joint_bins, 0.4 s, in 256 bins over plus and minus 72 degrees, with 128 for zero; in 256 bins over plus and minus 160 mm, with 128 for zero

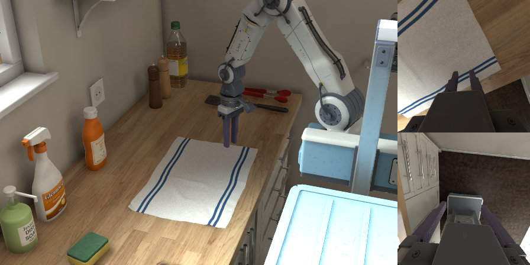R joints -36 22 107 0 52 36, 607 54 1109, 0 0 -100, 0 -100 0, 80. L joints 71 31 125 -2 24 -4, 392 516 982, -1 0 -100, 91 -42 -1, 24. Torso joints 813. Camera -1005 106 1850, 81 30 -50, 34 -94 -2

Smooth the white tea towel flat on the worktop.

128 128 128 128 128 128 255 105 133 130 128 122 156 78 128
